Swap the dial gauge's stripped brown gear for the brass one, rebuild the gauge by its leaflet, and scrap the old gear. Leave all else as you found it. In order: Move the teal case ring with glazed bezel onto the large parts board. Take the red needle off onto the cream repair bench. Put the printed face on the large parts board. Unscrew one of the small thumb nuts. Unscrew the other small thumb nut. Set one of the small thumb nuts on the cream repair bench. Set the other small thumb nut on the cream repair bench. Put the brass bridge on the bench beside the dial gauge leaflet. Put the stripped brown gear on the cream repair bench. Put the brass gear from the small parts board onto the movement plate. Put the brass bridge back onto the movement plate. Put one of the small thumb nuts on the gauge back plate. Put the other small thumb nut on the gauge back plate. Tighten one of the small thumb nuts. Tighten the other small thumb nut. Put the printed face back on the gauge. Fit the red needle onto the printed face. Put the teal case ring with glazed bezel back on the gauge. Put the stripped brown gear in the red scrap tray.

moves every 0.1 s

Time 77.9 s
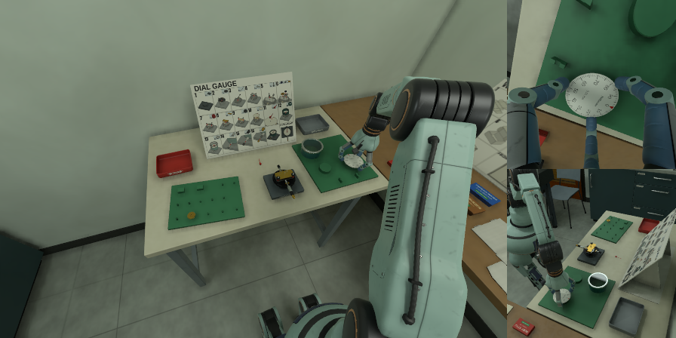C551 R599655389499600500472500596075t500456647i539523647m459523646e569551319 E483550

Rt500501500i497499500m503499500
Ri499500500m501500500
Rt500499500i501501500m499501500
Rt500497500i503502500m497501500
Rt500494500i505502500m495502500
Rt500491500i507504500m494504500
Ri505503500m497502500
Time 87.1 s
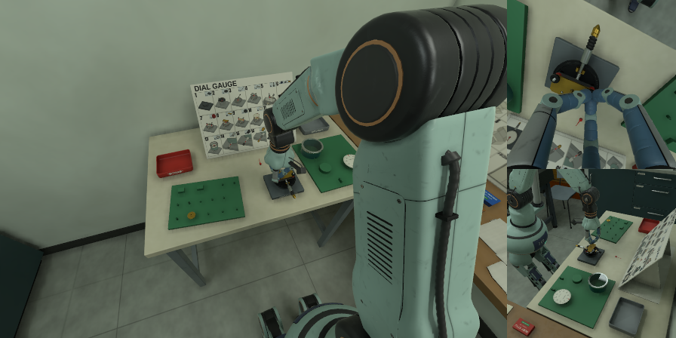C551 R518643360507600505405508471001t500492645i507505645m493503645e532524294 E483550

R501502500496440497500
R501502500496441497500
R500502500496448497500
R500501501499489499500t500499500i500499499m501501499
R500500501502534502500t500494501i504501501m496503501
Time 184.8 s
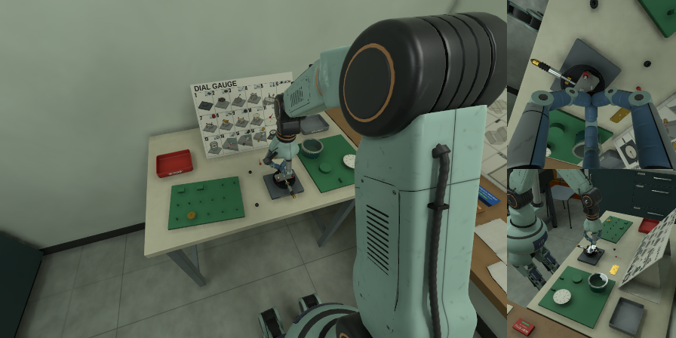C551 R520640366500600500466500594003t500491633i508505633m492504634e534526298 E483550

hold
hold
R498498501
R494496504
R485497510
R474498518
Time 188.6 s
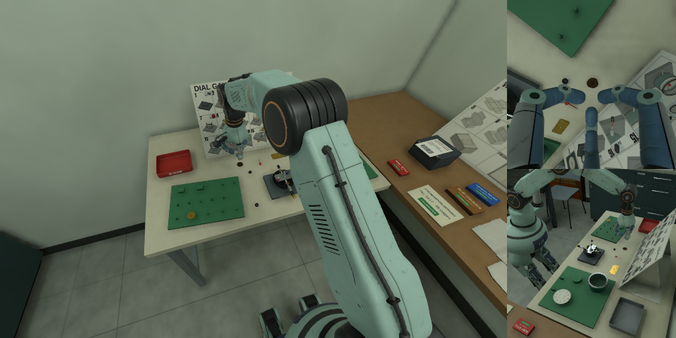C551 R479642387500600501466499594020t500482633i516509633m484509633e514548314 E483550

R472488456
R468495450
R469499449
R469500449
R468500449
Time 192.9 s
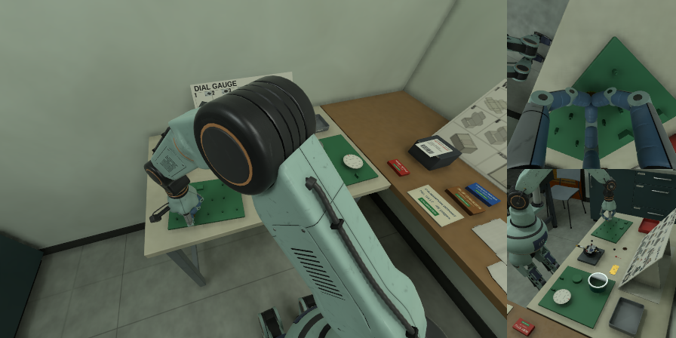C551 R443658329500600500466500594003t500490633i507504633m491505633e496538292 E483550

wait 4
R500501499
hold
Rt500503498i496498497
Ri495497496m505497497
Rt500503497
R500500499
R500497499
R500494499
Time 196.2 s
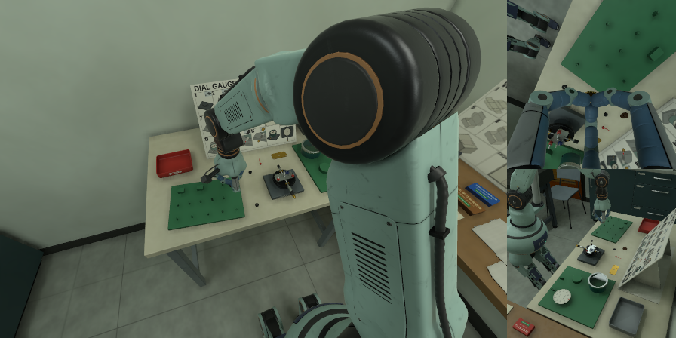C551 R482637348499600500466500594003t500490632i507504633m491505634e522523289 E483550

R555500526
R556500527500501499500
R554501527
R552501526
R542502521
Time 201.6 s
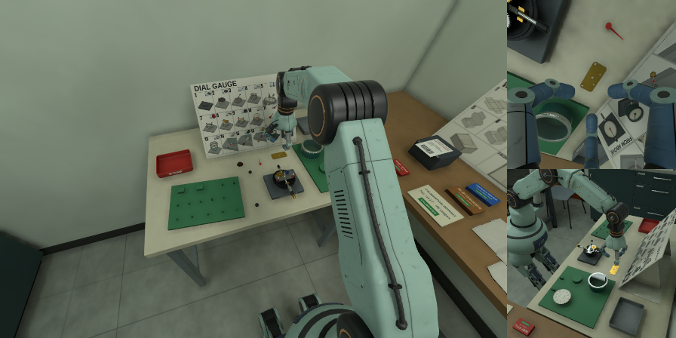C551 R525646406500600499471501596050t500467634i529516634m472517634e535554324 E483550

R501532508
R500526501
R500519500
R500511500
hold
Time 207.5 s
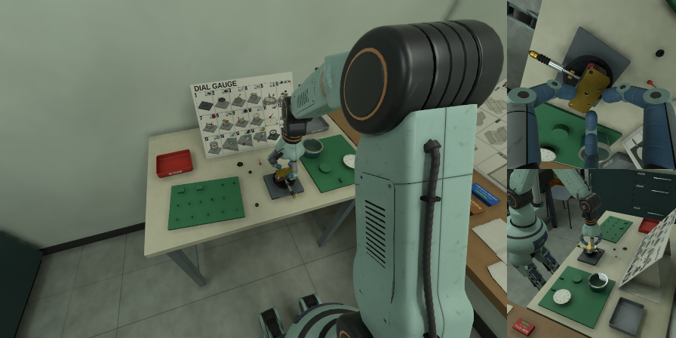C551 R526644368499600499470501596037t500469633i521512632m478512633e536528301 E483550

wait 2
R500500500
hold
R500501500
R500502500
R500503500
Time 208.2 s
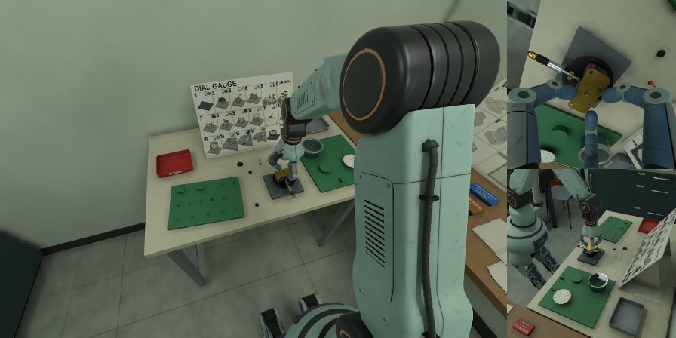C551 R526645368499600499470501596037t500469633i521512632m478512633e536528301 E483550

R500503500
R500504499
R500505499499500500500
R500505500498500499500
R500504501498500499500
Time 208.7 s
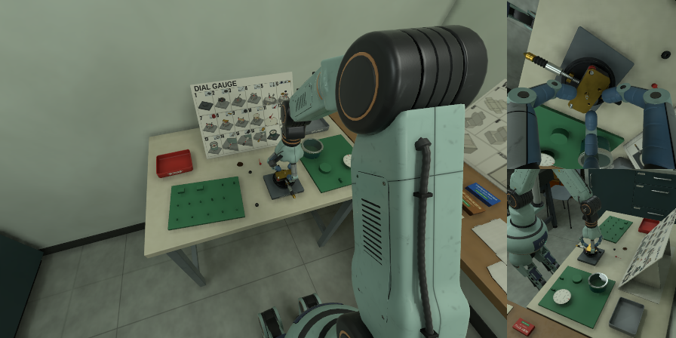C551 R526647368500600497471503596037t500469633i520513632m478512633e535530303 E483550

hold
R500501500499500500500t500504498i500497499m502497498
Rt500502500i500499500m501499500
Rt500499501i501501500m499501500
Rt500497504i503502500m497502500
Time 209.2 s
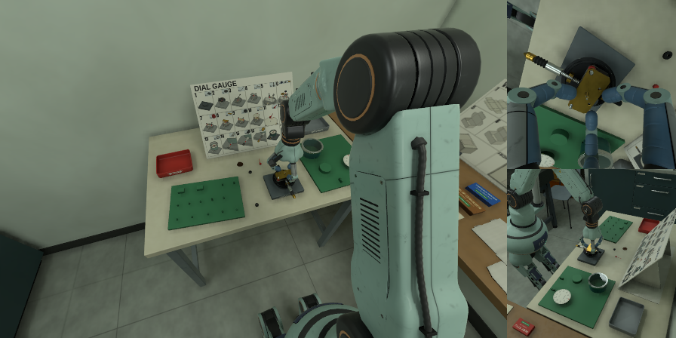C551 R526648368500600496471504595038t500469633i521513632m478513633e535530304 E483550

Rt500494507i505503500m495503500
Rt500494507i509505505m491505505
Rt500498501
Rt500500498i506503504
Rt500500498i503501502
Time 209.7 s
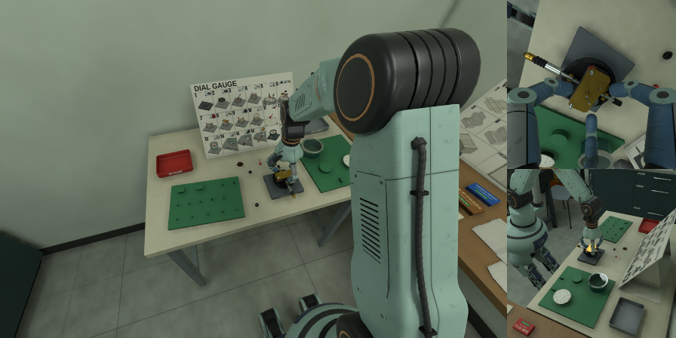C551 R526648368500600496471504595056t500464638i531518637m469518638e535530304 E483550

Rt500500499
Rt500501499
Rt500500499
Rt500499500
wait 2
R500493500
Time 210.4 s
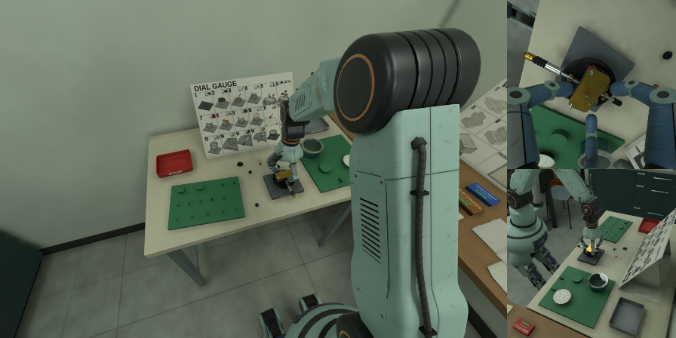C551 R526648368500600496471504595057t500463638i532518638m469518638e535530304 E483550

R499486499500499500500
R495483495501495500500
R488484488500490500500t500503499i495497495m505497495
R477487477500481501500t500512495i490494495m510494495
R467493467501472501500i490494496m510494496
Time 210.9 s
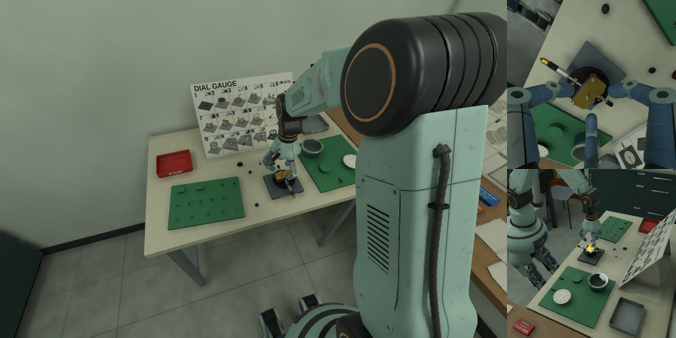C551 R520640362500600497455503589046t500468636i527516634m473515634e534525296 E483550

R461498461502467501500i492495499m508495499
R459502458502465501500t500503499i495497499
R464510464501470501500t500502500
R472519473500476501500t500503500
R485526486500487501500t500503500
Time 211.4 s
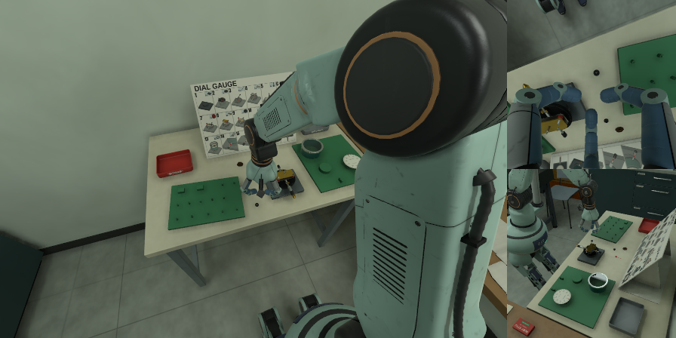C551 R501644343500600500414500551028t500477633i519511633m481511633e528521287 E483550

R494529495500495500500
R499525499
R500518500
R500510500
hold
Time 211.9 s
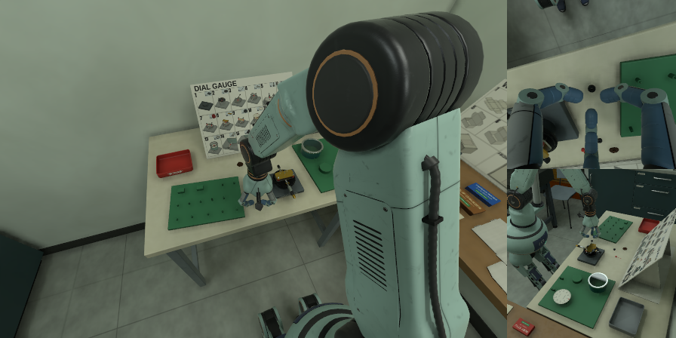C551 R499655342500600500412500547027t500479633i519511633m481510633e524525293 E483550

hold
hold
R500506501t500501499i498499499m503499498
R500512501t500503498i495497497m505497497
R500517501t500501499i498499499m502499499
R500518501t500500501i501501501m499501501
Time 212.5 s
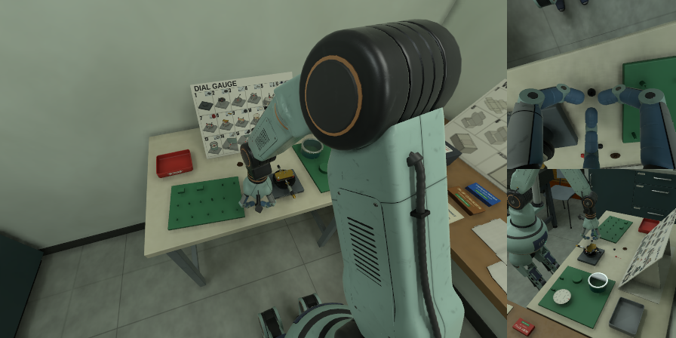C551 R499660342500600500412500547021t500481631i516509631m485509631e523527296 E483550

R500513500
R500507500t500499501m498501501
R500503500
hold
hold
Rt500505500i496498500m504498500
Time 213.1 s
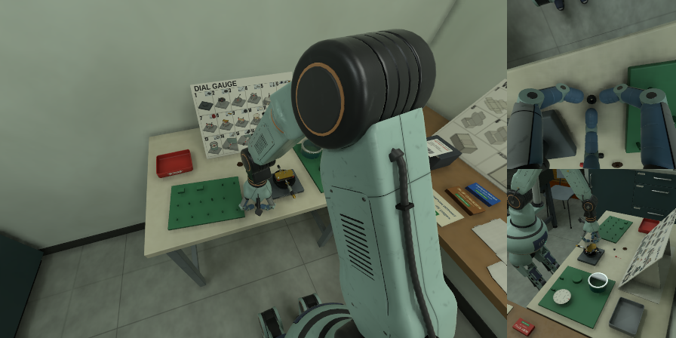C551 R499664342500600500412500547025t500479633i518510632m482510632e522529298 E483550

hold
Rt500505500i496497500m504498500
Rt500504500i496497500m504498500
Rt500504500i496497500m504498500
Rt500504500i496498500m504498500
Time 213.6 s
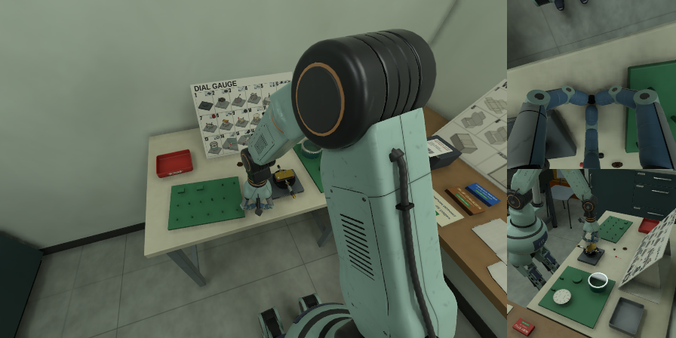C551 R499664342500600500412500547011t500487633i512507633m488507632e522529298 E483550

Rt500505500i496498500m504497500
Rt500505500i496498500m504497500
Rt500501498i498499498m502498498
Rt500503496i495497495m505497495
hold
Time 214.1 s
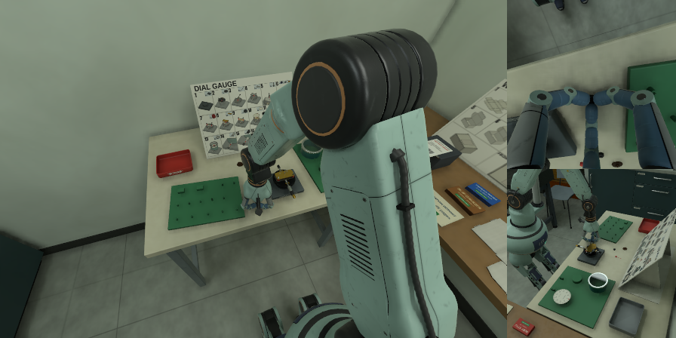C551 R499663342500600500412500547008t500488633i510506633m490506633e522529298 E483550

hold
Ri495497497
hold
hold
hold
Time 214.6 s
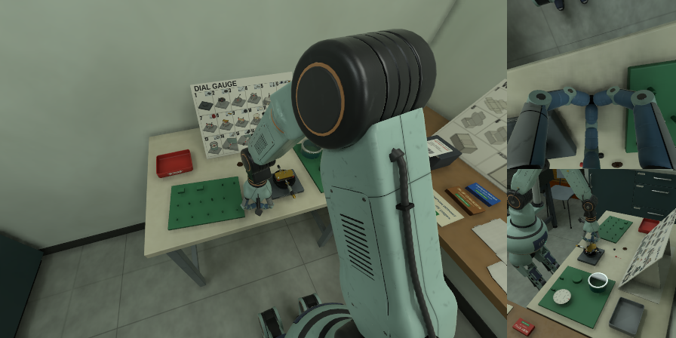C551 R499664342500600500412500547008t500488633i510506633m489506633e522529298 E483550

R500493500
R500484500
R500470500
R501457501
R506451505
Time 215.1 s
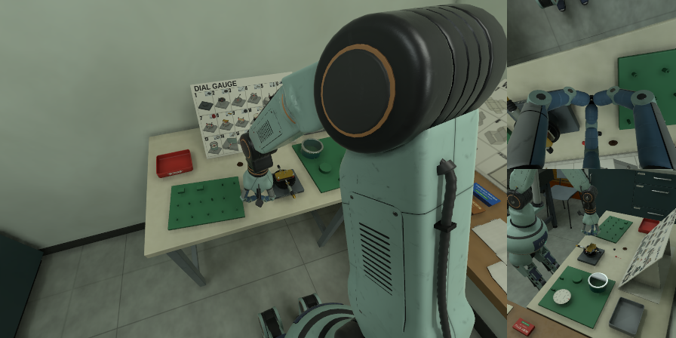C551 R500648343500600501412500547008t500488633i510506633m490506633e526523291 E483550

R512454511
R519467518
R523483521
R515494514
R507498507
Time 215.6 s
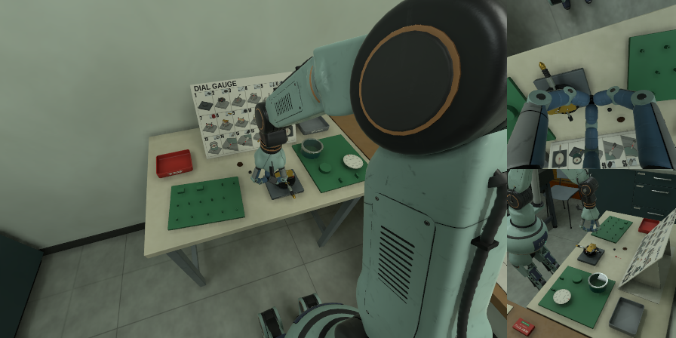C551 R508636350500600500412500547008t500488633i510506633m490506633e532519286 E483550

R510500509
R518501516
R523503521
R523505521
R515507513
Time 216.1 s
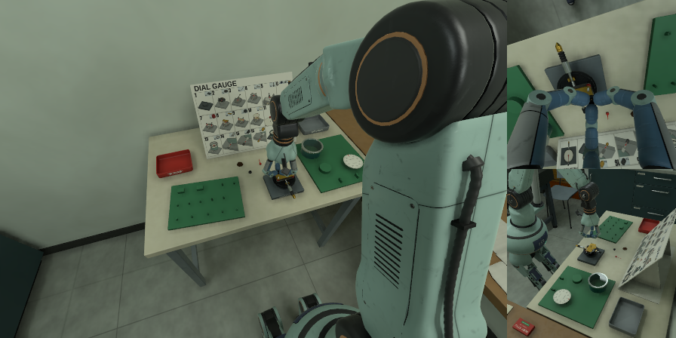C551 R518637359500600500412500547008t500488633i510506633m490506633e534522291 E483550

R506507505
R501505501
hold
hold
hold
R500504501
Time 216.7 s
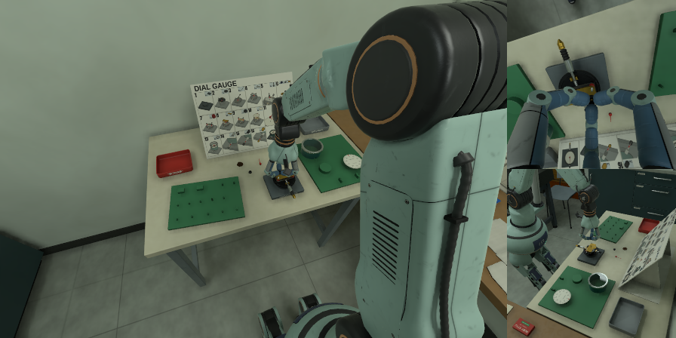C551 R519639360500600500412500547008t500488633i510506633m490506633e534523293 E483550

R499509501
R499510501
R500509500
hold
hold
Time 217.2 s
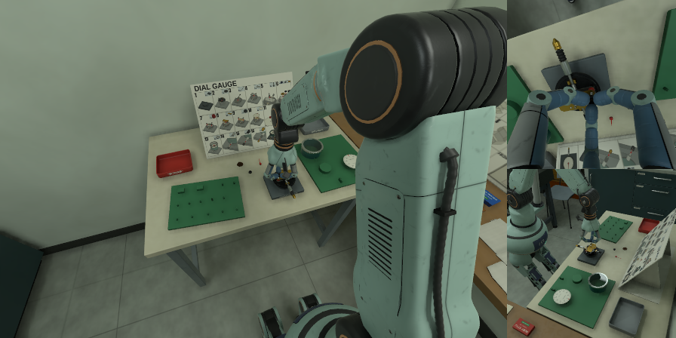C551 R519643360500600500412500547008t500488633i510506633m490506633e533525295 E483550

R500500500
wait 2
R500501500
R500502500
R500504500
R500505500
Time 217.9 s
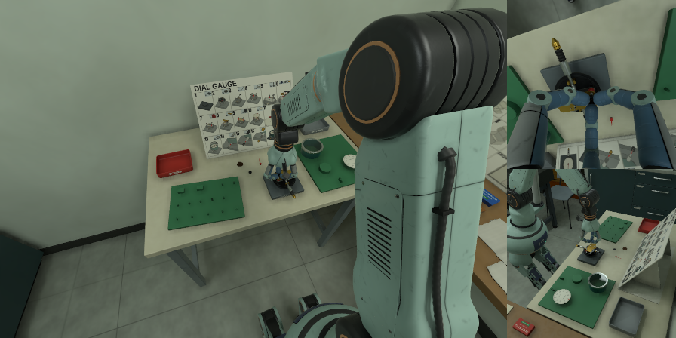C551 R519644360500600500412500547008t500488633i510506633m490506633e533525296 E483550

R500505500
R500505500t500503499i494497496m505498497
R500504500
Rt500502499i496498497m504498498
Rt500501499i499499499m501499499
Rt500499500i501501500m499501500
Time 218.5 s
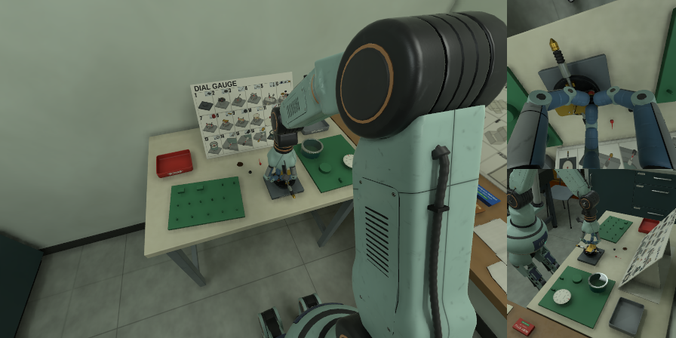C551 R519646360500600500412500547008t500488633i510506633m490506633e533526297 E483550

Rt500497500i503502500m497502500
Rt500494500i505503500m495503500
Rt500492500i507504500m494503500
Ri505503500
hold
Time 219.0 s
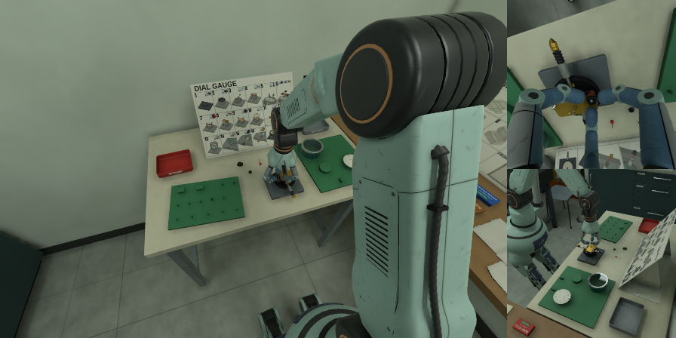C551 R519646360500600500412500547023t500480633i517510633m484509632e533526297 E483550

hold
hold
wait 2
R500494500
R499488501
R494485505500498500500
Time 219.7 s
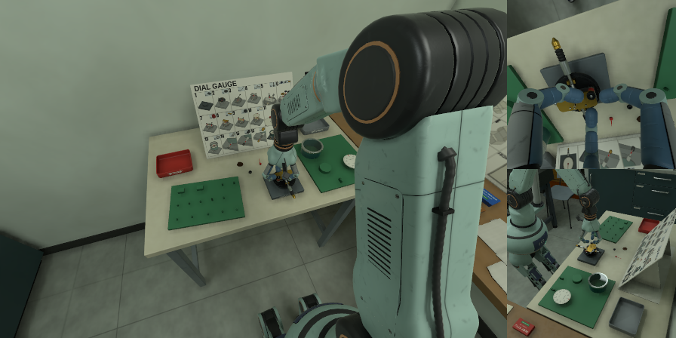C551 R518643361500600500412500547025t500479633i518510633m483510633e533525296 E483550

R487486510500496500500m499501500
R475490519500493500500
R464494527500490500500
R458500532500488500500
R459505533500488501500
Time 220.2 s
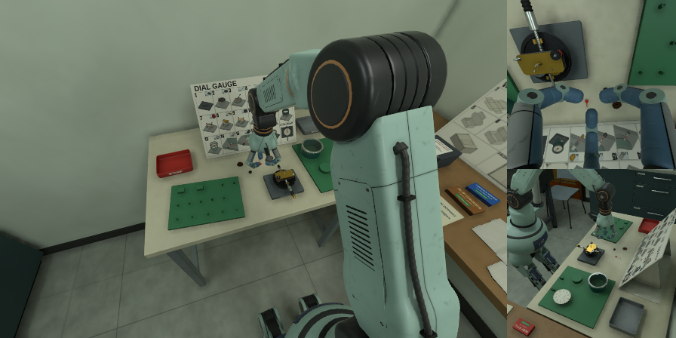C551 R501640374500600500405500531026t500479633i518510633m482511633e527531302 E483550

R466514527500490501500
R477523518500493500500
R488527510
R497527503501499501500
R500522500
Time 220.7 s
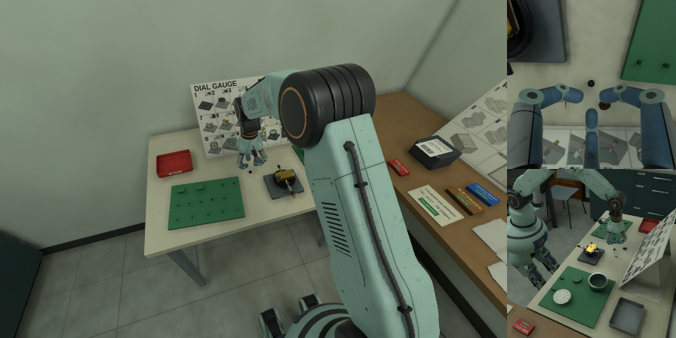C551 R493652381500600500403500523026t500479633i518510633m482511633e520543312 E483550

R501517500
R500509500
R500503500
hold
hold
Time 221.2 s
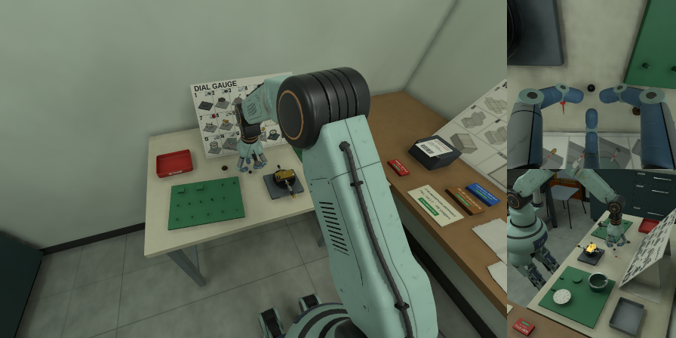C551 R493655381500600500403500523026t500479633i518510633m482511633e520545314 E483550

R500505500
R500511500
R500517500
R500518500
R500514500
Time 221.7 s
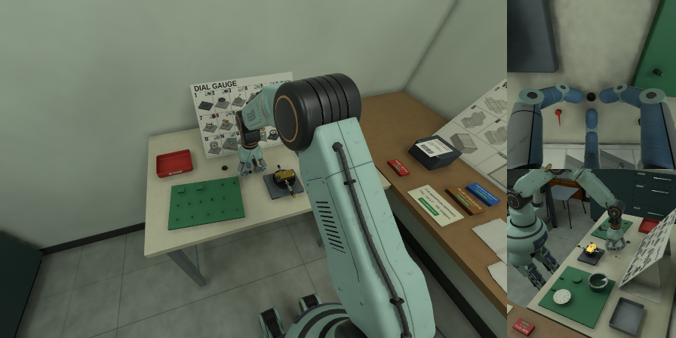C551 R493662381500600500403500523026t500479633i518510633m482511633e519548316 E483550

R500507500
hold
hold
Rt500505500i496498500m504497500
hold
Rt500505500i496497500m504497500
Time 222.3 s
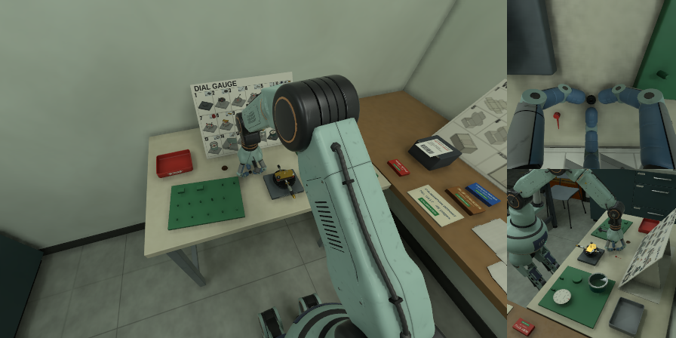C551 R493664381500600500403500523019t500483633i515509633m484509633e519548316 E483550

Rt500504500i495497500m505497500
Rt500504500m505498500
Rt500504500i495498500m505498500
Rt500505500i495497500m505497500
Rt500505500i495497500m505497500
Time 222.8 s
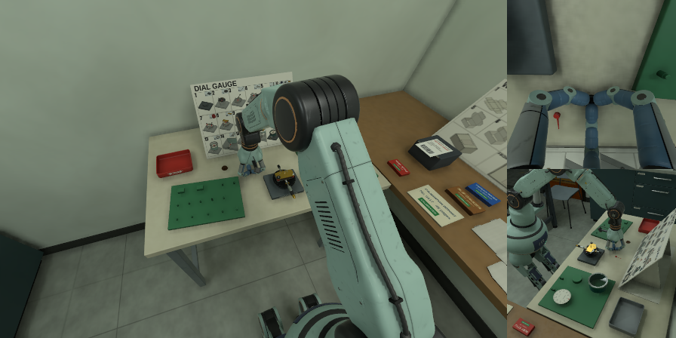C551 R493663381500600500403500523008t500488634i510506634m490506634e519548316 E483550

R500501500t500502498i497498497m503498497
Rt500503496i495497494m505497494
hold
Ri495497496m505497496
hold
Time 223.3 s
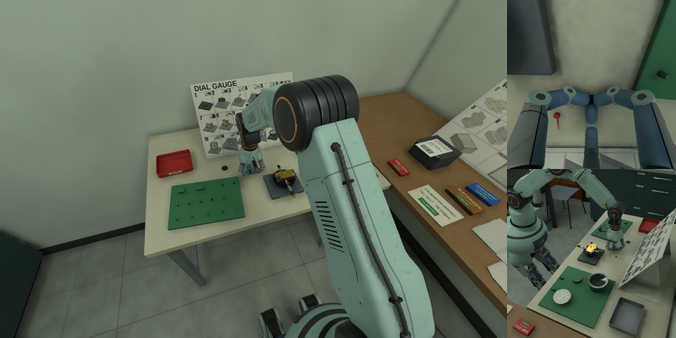C551 R493664381500600500403500523008t500488633i510506633m490506633e519549316 E483550

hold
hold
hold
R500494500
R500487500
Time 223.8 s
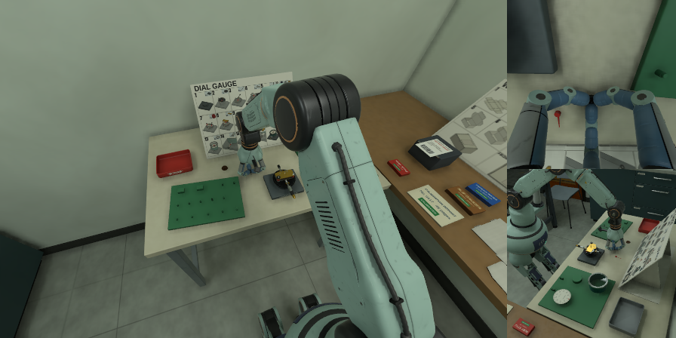C551 R493662380500600500403500523008t500488633i510506633m490506633e519548316 E483550

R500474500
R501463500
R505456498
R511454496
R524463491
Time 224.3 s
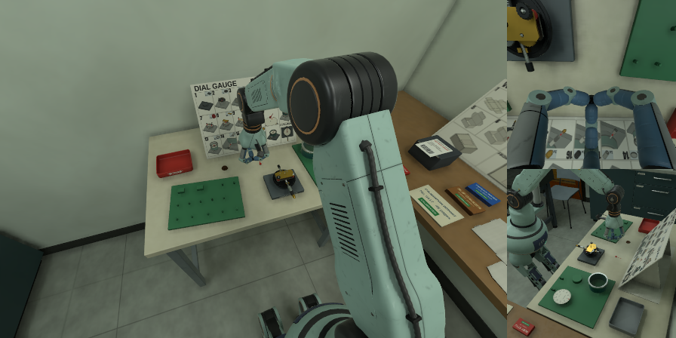C551 R496641379499600501403499523008t500488633i510506633m490506633e523538308 E483550

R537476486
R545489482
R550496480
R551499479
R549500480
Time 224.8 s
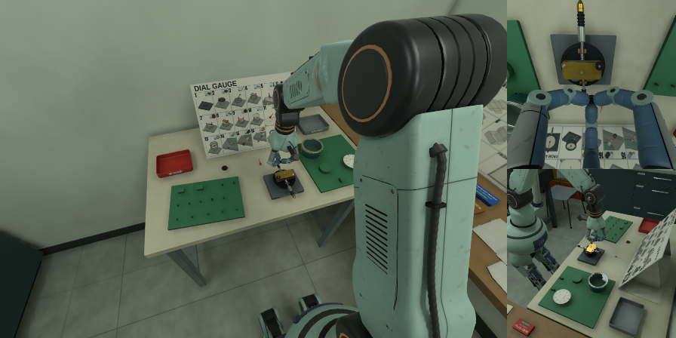C551 R522636369499600501403499523008t500488633i510506633m490506633e534526298 E483550

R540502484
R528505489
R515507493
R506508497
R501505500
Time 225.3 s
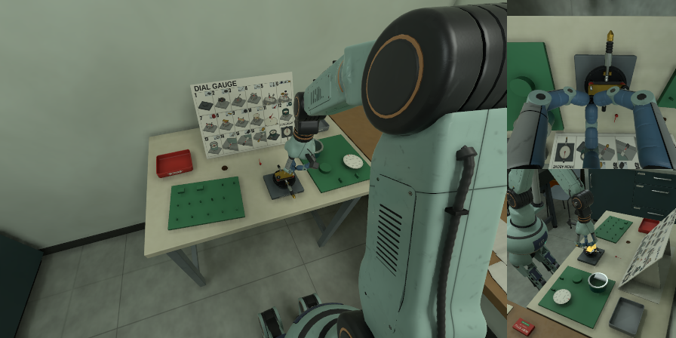C551 R532639364499600500403499523008t500488633i510506633m490506633e539524295 E483550

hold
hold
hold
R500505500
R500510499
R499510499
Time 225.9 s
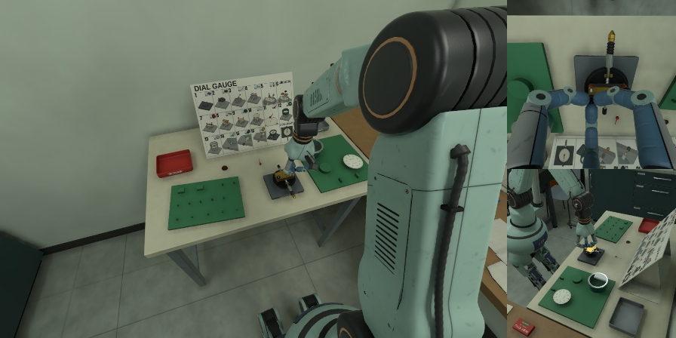C551 R532641364500600500403500523008t500488633i510506633m490506633e538525297 E483550

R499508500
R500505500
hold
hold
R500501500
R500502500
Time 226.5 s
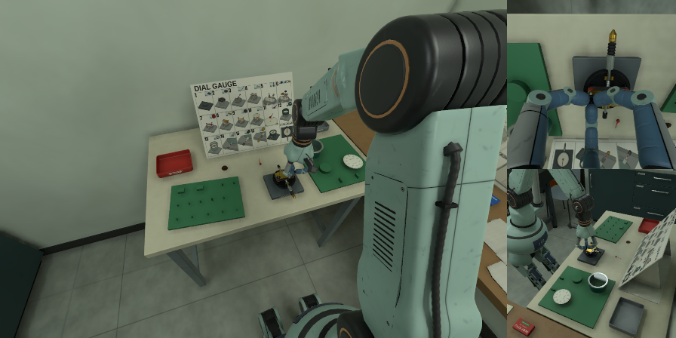C551 R532644364500600500403500523008t500488633i510506633m490506633e538525298 E483550

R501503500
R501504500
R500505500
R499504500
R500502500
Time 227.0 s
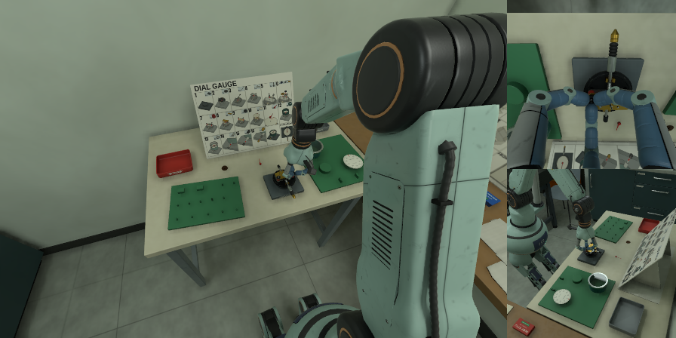C551 R532646364500600500403500523008t500488633i510506633m490506633e538526299 E483550

R500501500t500503498i497497498m505498497
Rt500501499i499499499m502499499
Rt500499500i501501500m499501500
Rt500497500i503502500m497502500
Rt500494500i505503500m495503500
Rt500493500i507504500m493504500
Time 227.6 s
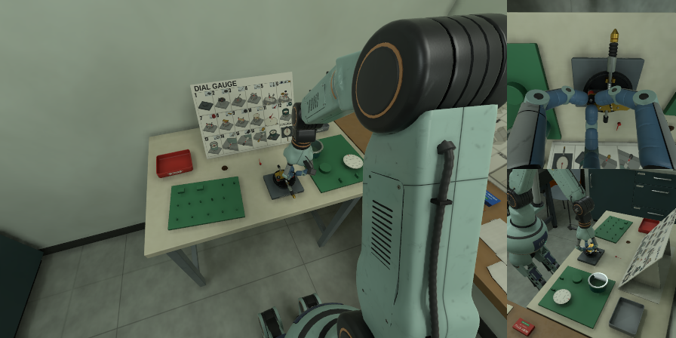C551 R532646364500600500403500523014t500485633i513508633m487507633e538526299 E483550

hold
hold
Rt500499500
hold
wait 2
R500494500500498500500
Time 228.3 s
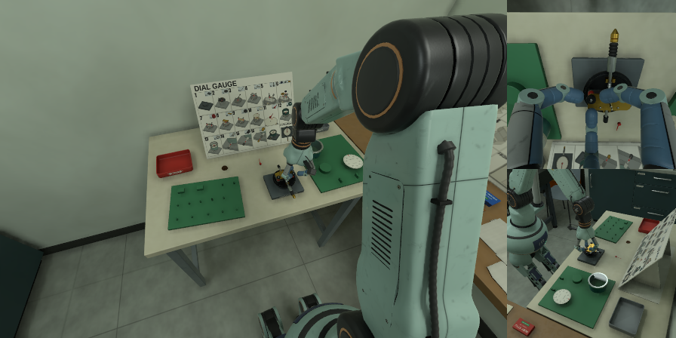C551 R532646364500600500403500523025t500480633i518511633m482510633e538526299 E483550

R500487500500493500500
R501484500500479502500
R501485500501465504500
R501490500502457505500
R501494499502456504500
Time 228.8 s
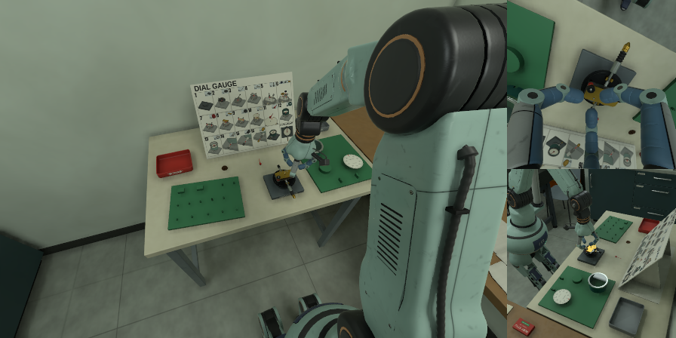C551 R532639365495600501403495476025t500480633i518511633m482510633e540524295 E483550

R500498499502467503500
R500500500502479502500
R500500500501490501500
R500500500
hold
